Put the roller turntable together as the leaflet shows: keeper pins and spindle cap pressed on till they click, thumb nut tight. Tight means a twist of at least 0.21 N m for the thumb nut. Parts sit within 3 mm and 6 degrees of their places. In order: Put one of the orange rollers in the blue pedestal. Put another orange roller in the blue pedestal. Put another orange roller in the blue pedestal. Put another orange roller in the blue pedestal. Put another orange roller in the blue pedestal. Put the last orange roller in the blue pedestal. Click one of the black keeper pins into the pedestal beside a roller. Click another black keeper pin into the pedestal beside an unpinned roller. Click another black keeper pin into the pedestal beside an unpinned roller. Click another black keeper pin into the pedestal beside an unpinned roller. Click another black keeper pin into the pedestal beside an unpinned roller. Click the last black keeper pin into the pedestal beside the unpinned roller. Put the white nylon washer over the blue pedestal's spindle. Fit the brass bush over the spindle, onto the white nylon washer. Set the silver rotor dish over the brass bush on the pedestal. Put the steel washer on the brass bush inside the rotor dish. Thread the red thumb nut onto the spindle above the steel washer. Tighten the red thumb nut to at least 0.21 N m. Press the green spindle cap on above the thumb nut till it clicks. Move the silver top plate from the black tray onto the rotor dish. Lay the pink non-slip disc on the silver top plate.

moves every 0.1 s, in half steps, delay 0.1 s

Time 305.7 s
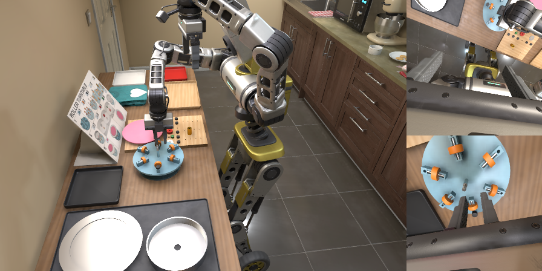C538 R457700498499600500599501512025e455630568 L491600472500600500473500596110e546580442

R510502595
R510502595
R510502595
R512502595
R512500597e530498596
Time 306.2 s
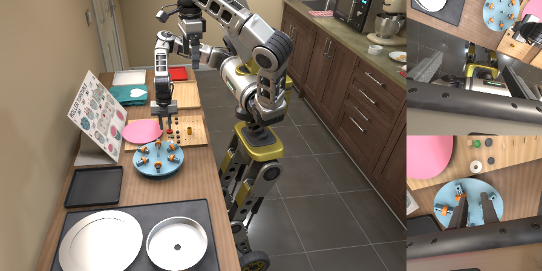C538 R459700526500600500599500512025e458629599 L491600472500600500473500596110e546580442

R514500598
R512500595
R510498595
R508498595
R510502595
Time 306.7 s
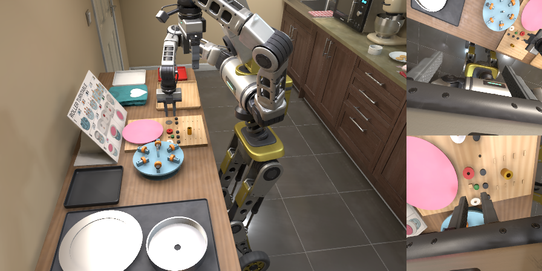C538 R462700550500600500599500512025e467631621 L491600472500600500473500596110e546580442

R510510595
R510522593
R509542581
R507560566
R502576545
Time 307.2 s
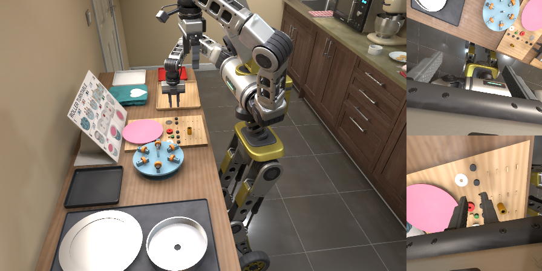C538 R464705575500600500599500512025e488641643 L491600472500600500473500596110e546580442

R500582524500500500500
R500570510
R501552504
R500528500
hold
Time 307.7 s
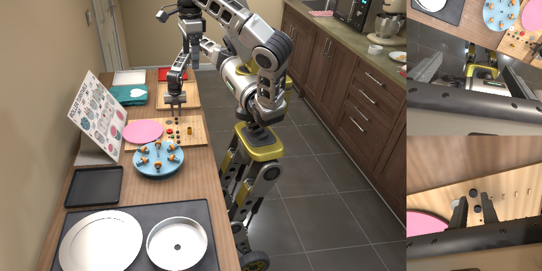C538 R465724582500600500599500512025e491647645 L491600472500600500473500596110e546580442

hold
hold
R500504502
R498510502
R500512502
R500512502
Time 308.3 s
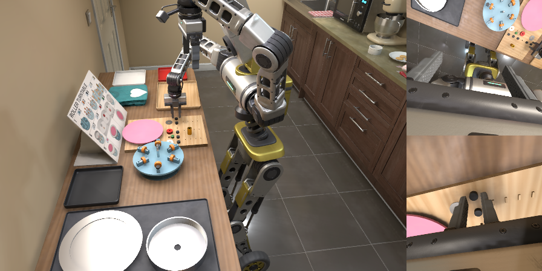C538 R464726582500600500599500512025e491647645 L491600472500600500473500596110e546580442

R500512502
R500512500
hold
hold
hold
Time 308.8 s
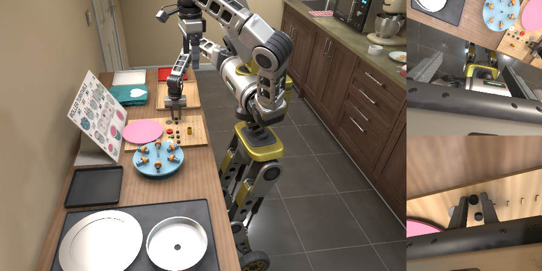C538 R464729582500600500599500512025e490648644 L491600472500600500473500596110e546580442

R498500500500500500476
hold
R500500500
hold
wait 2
R500494500
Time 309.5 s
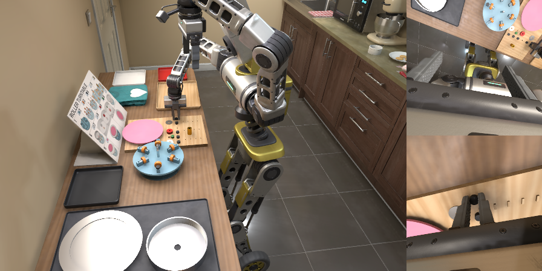C538 R464729582500600500599500512016e490648644 L491600472500600500473500596110e546580442

R500486500
R500484500
R500484500
R500474502
R498460500
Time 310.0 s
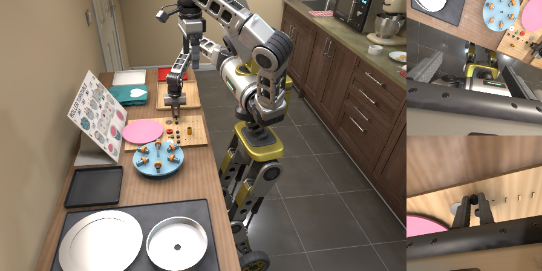C538 R464724582500600500599500512016e492647645 L491600472500600500473500596110e546580442

R496438489
R492422474
R486434449e450468469
R480456426
R476480415
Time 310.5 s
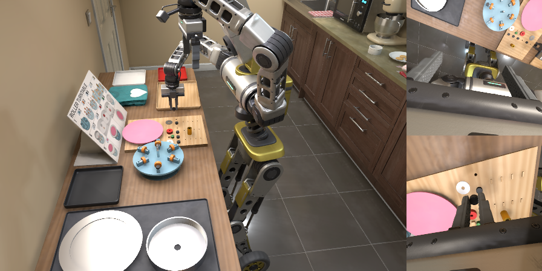C538 R462709574500600500599500512016e488643643 L491600472500600500473500596110e546580442

R479496409
R479500409
R477500411
R473500410e442484413
R473500408
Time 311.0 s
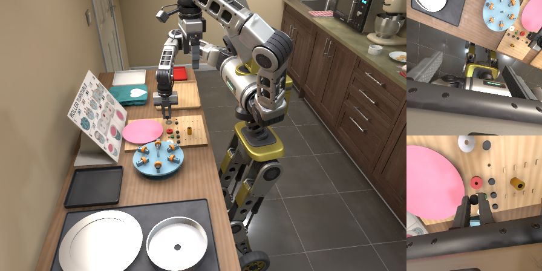C538 R456707550500600500599500512016e467637622 L491600472500600500473500596110e546580442

R475500408
R477502411
R476506413
R477510421
R486516451
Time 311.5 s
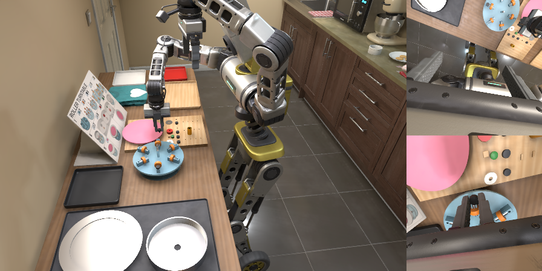C538 R449708523500600501599499512016e455637593 L491600472500600500473500596110e546579442

R495520483
R500514500
R500504502
hold
hold
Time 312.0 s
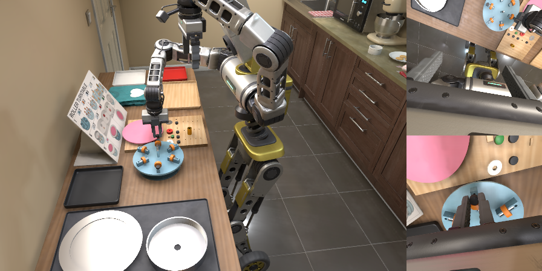C538 R449711521500600500599500512016e454638591 L491600472500600500473500596110e546579442

R500500500
R500502498
R500504498
R500506500
R502506500
R502506500
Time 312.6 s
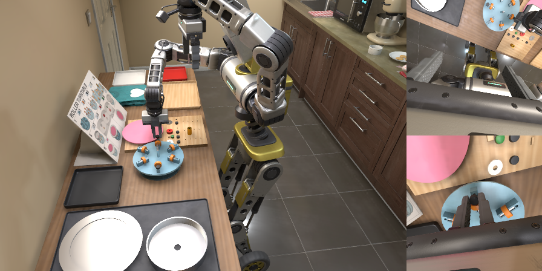C538 R449712521500600500599500512016e454639590 L491600472500600500473500596110e546579442

hold
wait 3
R498502498
R498504498
R500506500
R500506500
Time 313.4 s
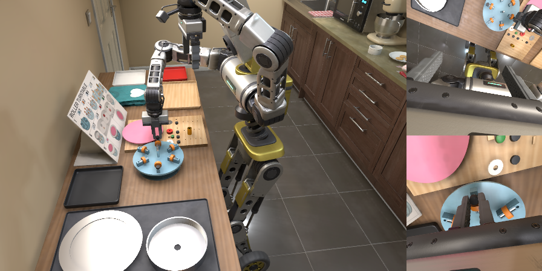C538 R449713520500600500599500512016e454639590 L491600472500600500473500596110e546579442

R500506498
R500506500
R500506500
R500506500
hold
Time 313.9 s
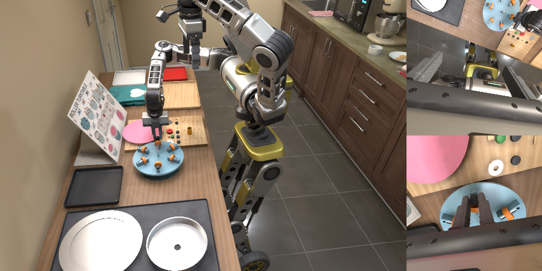C538 R449714521500600500599500512016e454640590 L491600472500600500473500596110e546579442

hold
R500506500
R500508500
R500510500
R500512500
R500514500
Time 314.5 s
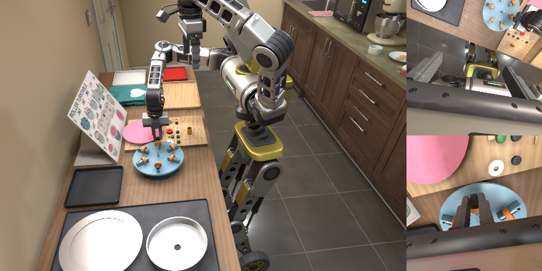C538 R449715521500600500599500512016e454640590 L491600472500600500473500596110e546579442

R500516500
R500516500
R498514500
R498516500
R498518500
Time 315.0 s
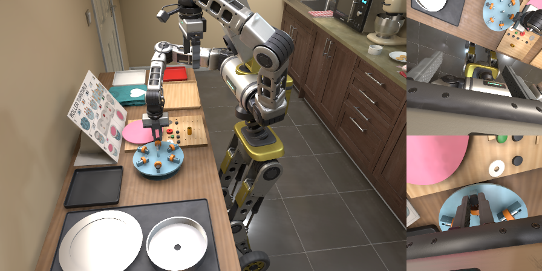C538 R449716521500600500599500512016e454641590 L491599472500600500473500596110e546579442

hold
hold
R498512500e500498498
R498508502
R498502502
R498498502
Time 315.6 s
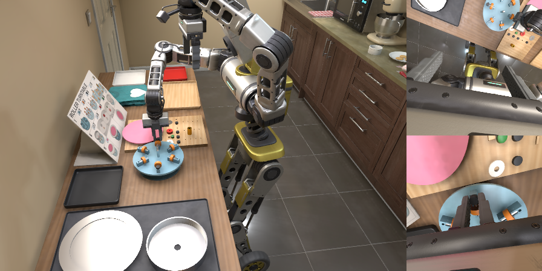C538 R449716521500600500599500512016e454640590 L491600472500600500473500596110e546580442

R498496502
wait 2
R498496502500500502515
R498496502500500500509
R500496500502500500500
hold
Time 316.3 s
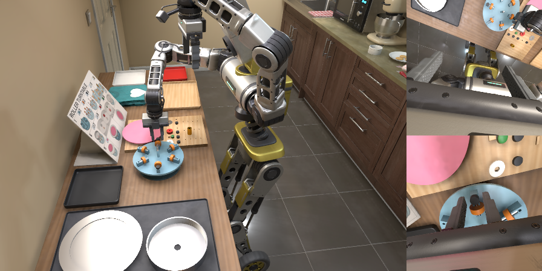C538 R448715521500600499599500512026e454640590 L491600472500600500473500596110e546580442

hold
hold
hold
R500478500
R502456502500498500500
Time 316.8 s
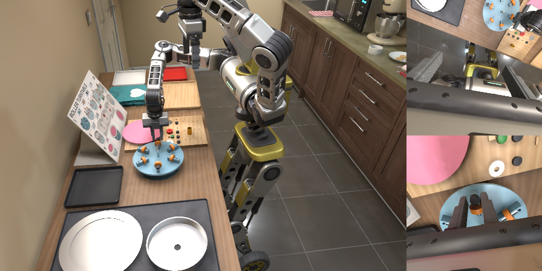C538 R449714521500600500599500512025e454639590 L491600472500600500473500596110e546580442

R508458524500486500500
R518474552500472500500
R521488567500466500500
R523498569500466500500
R523502567500466498500
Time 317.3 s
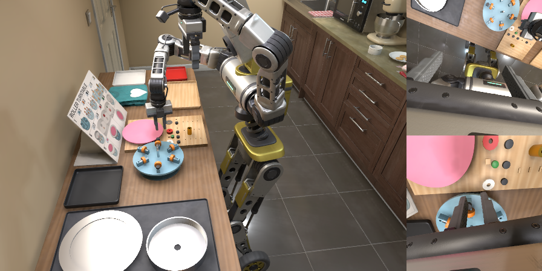C538 R453707534499600500594501535025e458636604 L491600472500600500473500596110e546580442

R523500567500466498500
R523500567500466500500e532498562
R525500567500466500500
R525500567500466500500
R525502569502466498500
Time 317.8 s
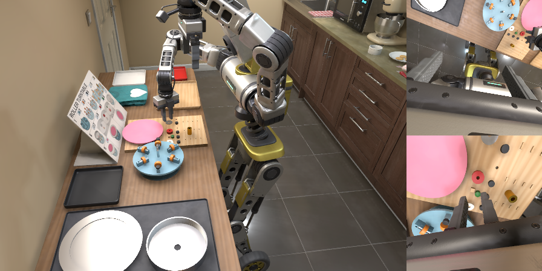C538 R459707550500600499579501561025e465636619 L491600472500600500473500596110e546579442

R525504569502466500500
R525508565500466500500
R522520561500466498500
R517536554502466498500
R510552538502464500500
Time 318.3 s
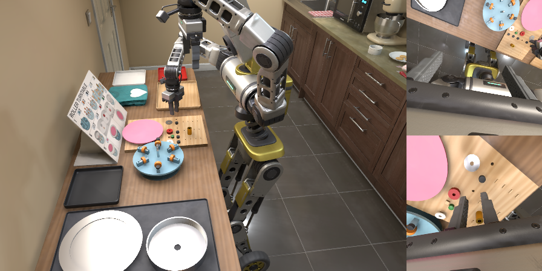C538 R465712569500600500553500585025e481642638 L491600472500600500473500596110e546579442

R505562521500468500500
R503560509500480500500
R502548502
R500526500
hold
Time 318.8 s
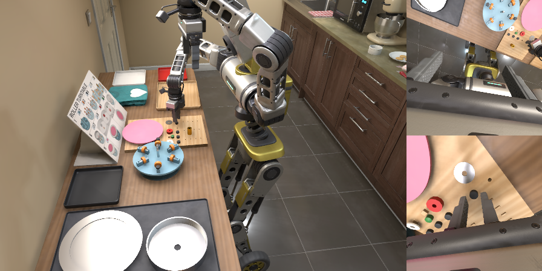C538 R466725572500600500539500592025e482646639 L491600472500600500473500596110e546579442

hold
hold
R500504500
R500510500
R500512500
R500512498e493498495
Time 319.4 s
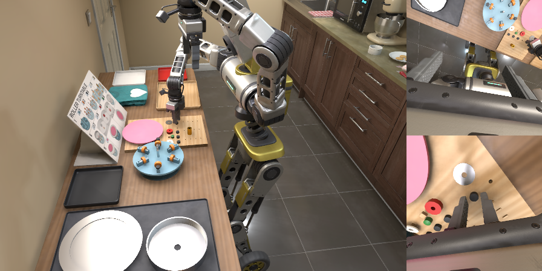C538 R466726572500600500539500592025e481647638 L491600472500600500473500596110e546579442

R500512498
R500510498
R502508500
hold
hold
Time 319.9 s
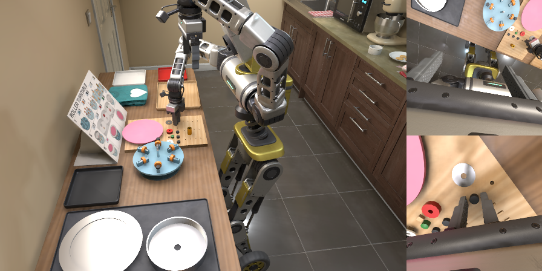C538 R466729572500600500539500592025e480647637 L491600472500600500473500596110e546579442

hold
R500500500500500500476
hold
hold
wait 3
R498494500
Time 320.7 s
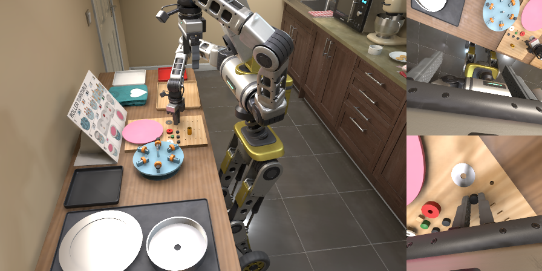C538 R466729572500600500539500592016e480647637 L491600472500600500473500596110e546579442

R498486500
R500484500
R500482500
R498472500
R498458498
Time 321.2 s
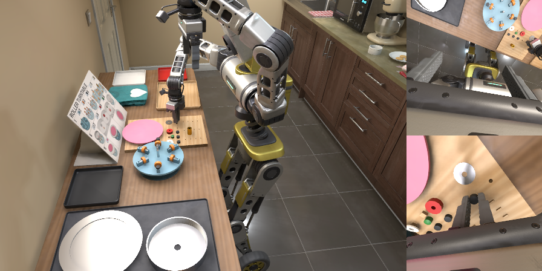C538 R465724572500600500539500592016e482646638 L491600472500600500473500596110e546579442

R493436491
R485420479
R473430457e463462467
R462452435
R457474422
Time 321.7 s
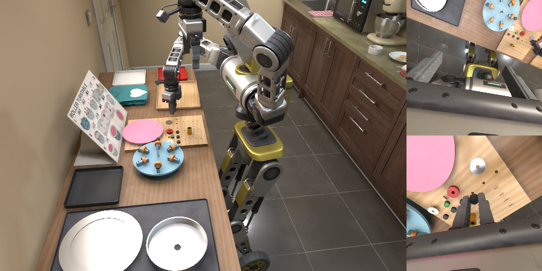C538 R461708565500600500539500592016e479640636 L491600472500600500473500596110e546579442

R457492418
R456500415
R452500413
R452500413
R452498413e464494415
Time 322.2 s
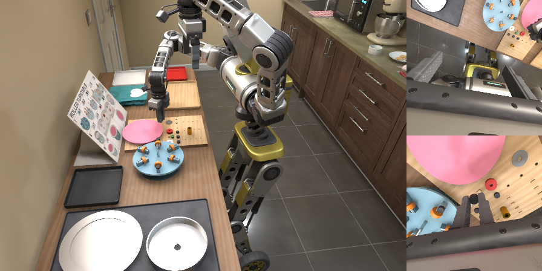C538 R449706542501600501539499592016e462636614 L491600472500600500473500596110e546579442

R454500415
R451500417
R453500417
R453500417
R455510419
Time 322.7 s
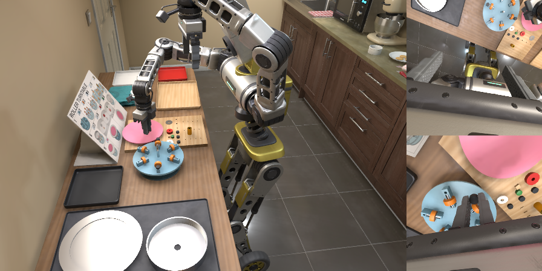C538 R437705518501600500539499592016e454636589 L491600472500600500473500596110e546580442

R460520428
R476526459
R492524488
R498514502
hold
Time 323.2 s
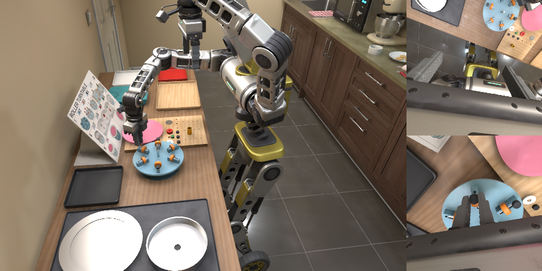C538 R430710506500600500539500592016e453641573 L491600472500600500473500596110e546580442

hold
R500502502
R499502504
R500506502
R500510500
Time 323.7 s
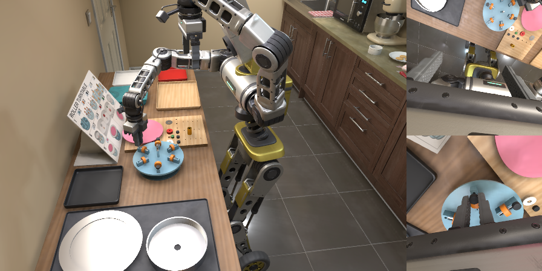C538 R430711507500600500539500592016e453642573 L491600472500600500473500596110e546580442

R500510500
R500510500
hold
hold
hold
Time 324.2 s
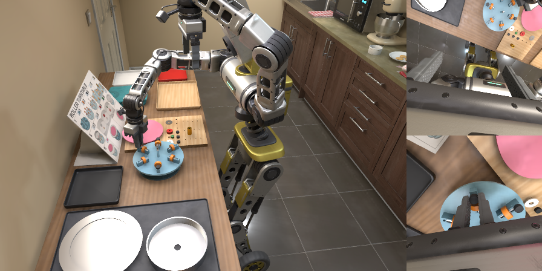C538 R430713506500600500539500592016e453643573 L491600472500600500473500596110e546580442

R498500502
hold
R498504502
R498506502
R498506502
R498508502
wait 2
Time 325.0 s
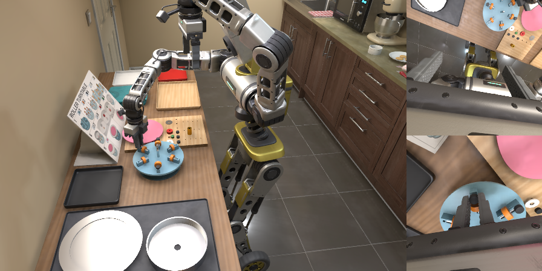C538 R430714506500600500539500592016e453643573 L491600472500600500473500596110e546580442

hold
R498506502
R498510502
R498510502
R498512502
R498514502
R498516502
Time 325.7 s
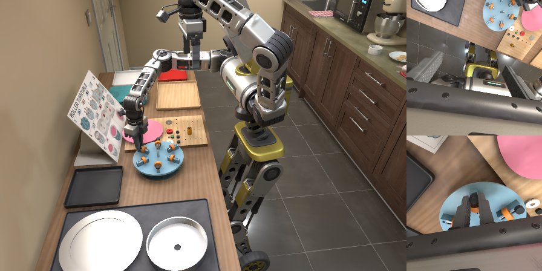C538 R430715506500600500539500592016e453643573 L491600472500600500473500596110e546580442

R498518502
R498520502
R498518502
R498518502
hold
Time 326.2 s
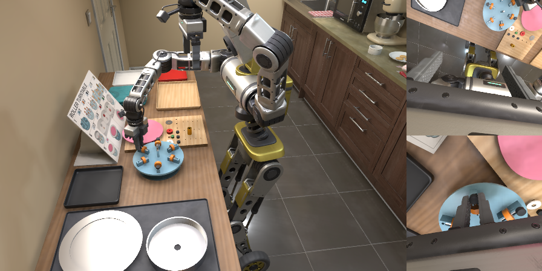C538 R430716506500600500539500592016e453644573 L491600472500600500473500596110e546580442

hold
R496522501
hold
R496524501
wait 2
R496518501
R496514501
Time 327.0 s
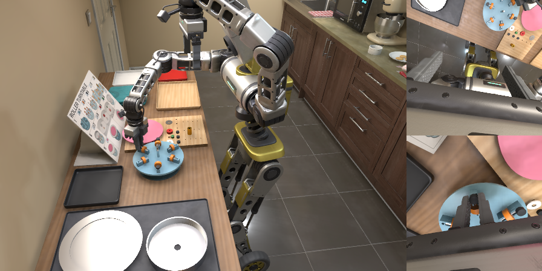C538 R430716506500600500539500592016e453644573 L491600472500600500473500596110e546580442

R496508501
R498504502
R498500502
R498496502
hold
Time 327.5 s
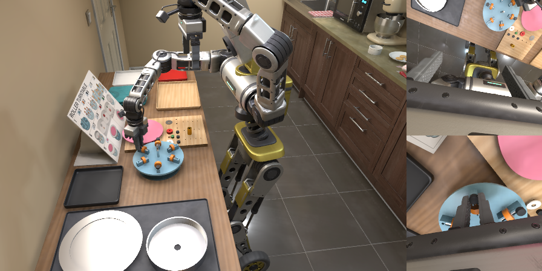C538 R430716506501600500539500592016e453644573 L491600472500600500473500596110e546580442

hold
R498496502500500500514
R498496502500500500509
hold
hold
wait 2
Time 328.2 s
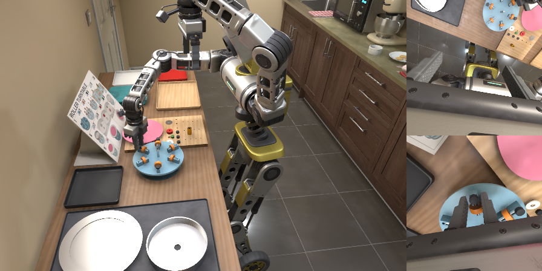C538 R430715507501600500539500592025e453644573 L491600472500600500473500596110e546580442

R500476498
R506454501e501468504
R529458523
R555478548
R567492562
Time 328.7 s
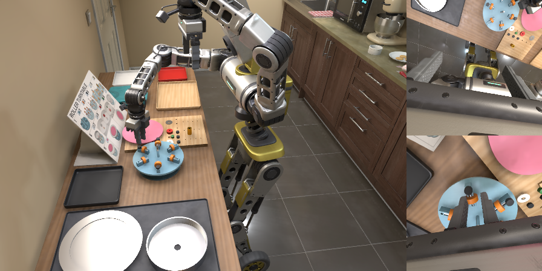C538 R434708510500600500539500592025e453639576 L491600472500600500473500596110e546580442

R570498565
R572502563
R572500563
R572500565
R572504567e522490563
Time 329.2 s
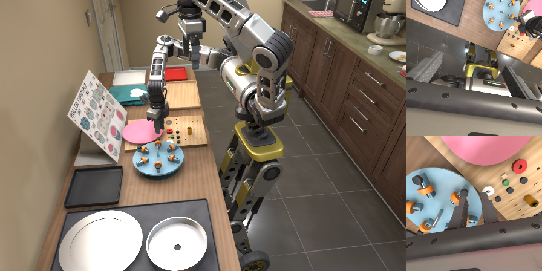C538 R453707527500600499539501592025e455635596 L491600472500600500473500596110e546580442

R568514562
R563528557
R548554541
R530574523
R514570511
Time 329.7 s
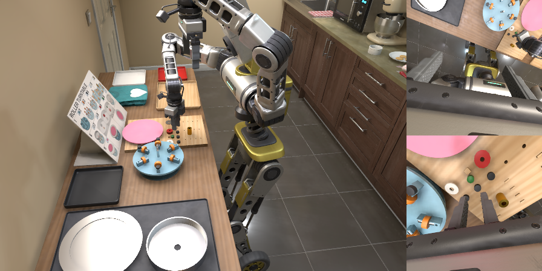C538 R469716542500600500539500592025e460637610 L491600472500600500473500596110e546580442

R506550503
R500526500
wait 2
R500500500
R500502500
R500506500
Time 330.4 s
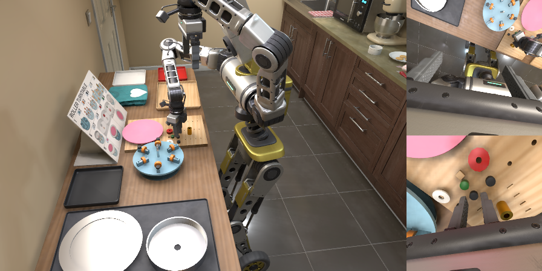C538 R470725542500600500539500592025e459644609 L491600472500600500473500596110e546580443

R500510500
R500512500
R500512498
R500512498
R500510498
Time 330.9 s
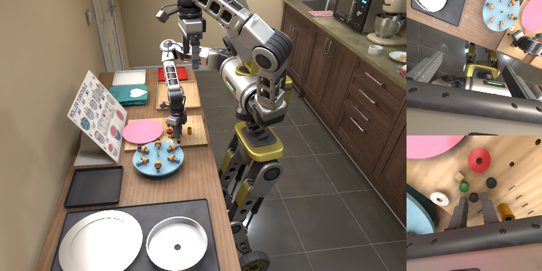C538 R470727542501600500539500592025e459645608 L491600472500600500473500596110e546580443

R500506500
hold
hold
hold
R500500500500500500476
hold
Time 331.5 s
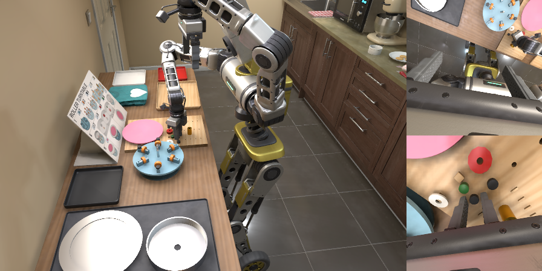C538 R470729542501600500539500592025e458646608 L491600472500600500473500596110e546580442

hold
hold
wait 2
R498494500
R498488498
R500484500
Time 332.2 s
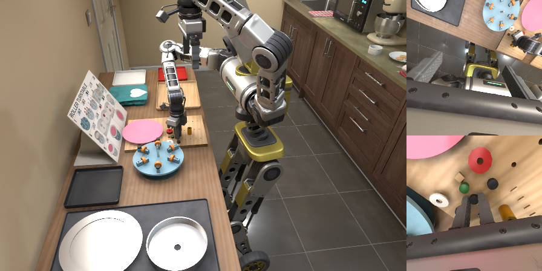C538 R470728542501600500539500592016e458646608 L491600472500600500473500596110e546580442

R498482500
R498472500e502478500
R498456498
R500432490
R502418476
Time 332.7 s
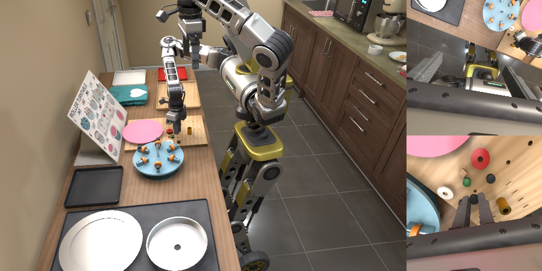C538 R469717541500600500539500592016e459639609 L491600472500600500473500596110e546579442

R502426450
R504448428
R505474412e477478407
R506492406
R507498402
